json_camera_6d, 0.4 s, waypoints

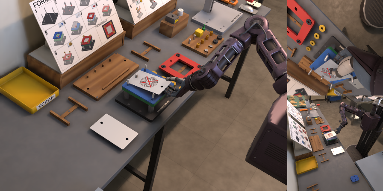R 99 -53 1466, -82 -33 47, 3 78 62, 16, tips 13 25 104, 17 54 105, 4 54 105, -11 54 102, -23 56 92. Base. Camera 1080, 11 -71 -69
{"arm": {"position": [0.099, -0.053, 1.466], "rotation": [0.575, -0.522, 0.631, 0.033, 0.785, 0.619], "gripper": 0.016, "thumb": [0.013, 0.025, 0.104], "index": [0.017, 0.054, 0.105], "middle": [0.004, 0.054, 0.105], "ring": [-0.011, 0.054, 0.102], "little": [-0.023, 0.056, 0.092]}, "base": [0.000, 0.000, 0.000]}

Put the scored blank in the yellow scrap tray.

{"arm": {"position": [0.099, -0.053, 1.466], "rotation": [0.575, -0.522, 0.630, 0.033, 0.784, 0.619], "gripper": 0.004, "thumb": [0.013, 0.032, 0.104], "index": [0.017, 0.047, 0.105], "middle": [0.004, 0.046, 0.106], "ring": [-0.011, 0.046, 0.102], "little": [-0.023, 0.048, 0.092]}, "base": [0.000, 0.000, 0.000]}
